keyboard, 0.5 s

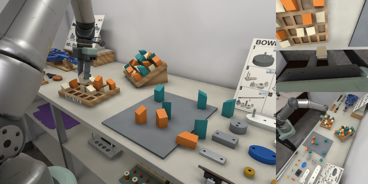R -245 265 783, -14 97 -19, 79 -1 -61, 31. Base. Camera 406, -2 41 91, 100 4 0

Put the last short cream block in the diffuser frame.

> a20 f12 w29 k1 q1 j1 x10
